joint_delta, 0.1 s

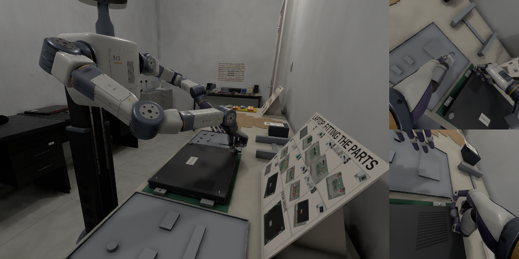R joints 56 -2 -68 58 56 -52 -9, 599 156 17, 1 2 -100, 49 87 2, 4, tips 6 33 106, 28 58 107, 6 45 70, -10 42 62, -21 40 56. L joints 6 77 -29 127 53 -43 129, 465 256 110, 30 -81 -50, -54 -58 61, 30, tips 56 -104 74, 27 -143 97, 4 -154 102, -18 -145 97, -40 -123 85. Torso joints 719. Base. Camera 688 -690 380, -31 90 -30, 94 33 3

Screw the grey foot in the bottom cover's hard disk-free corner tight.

R500498500498501501499496t506506499i496494499m500500499r500500499l500500500 L500500500499502501498499t501500500i500500500m500501501r500500500l500500500 B500500500
